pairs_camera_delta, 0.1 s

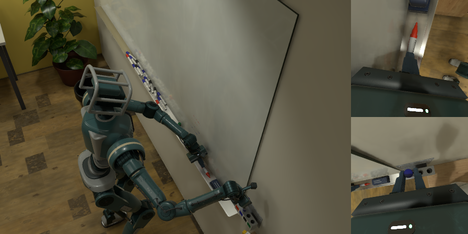R 343 400 1717, 48 41 77, 44 65 -62, 23. L 161 287 2129, 38 75 54, -86 50 -8, 0. Base. Camera 2519, 2 -69 -72

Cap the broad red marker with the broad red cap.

R: position x=+1 y=+7 z=+7 grip=-23 | L: position x=-1 y=+7 z=+11 rotation rx=+0.3 ry=-0.9 rz=+0.5
